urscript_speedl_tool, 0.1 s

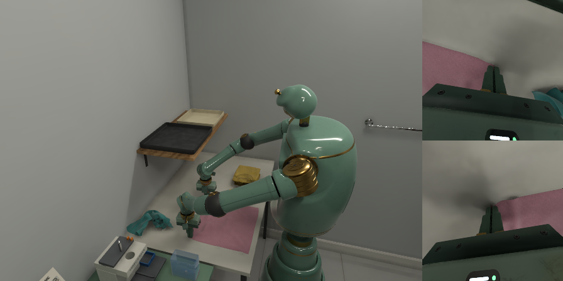R -54 997 1264, 3 100 -1, 96 -4 -28, 2. L -138 997 985, 3 100 -1, -96 3 28, 2. Base. Camera 1010, -1 43 90, 100 3 0

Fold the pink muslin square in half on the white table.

speedl(in_tool([0.000, 0.000, 0.000, 0.00, 0.00, 0.00]), a=5) # right
rq_move(243) # right
speedl(in_tool([0.000, 0.000, 0.000, 0.00, 0.00, 0.00]), a=5) # left
rq_move(247) # left
set_base([0.000, 0.000, 0.00])
